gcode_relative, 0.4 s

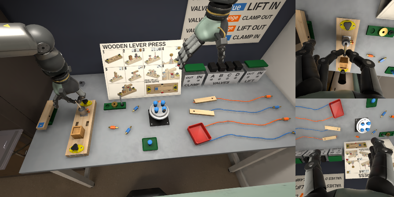R 534 -232 342, 0 0 -100, 0 100 0, 126, tips 0 -75 145, 23 74 147, 0 74 147, -23 74 147. L 551 282 140, 5 6 -100, 1 -100 -6, 2, tips 0 11 144, 23 -79 144, 0 -9 146, -23 -78 145. Base. Camera 130 -6 661, 61 -6 -79, -9 -100 0

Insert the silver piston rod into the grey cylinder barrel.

T1 G91 G1 X0.5 Y-0.1 Z-0.2
T2 G91 G1 X3.4 Y0.6 Z-29.0 A0.1 B2.0 C0.0 S0.0
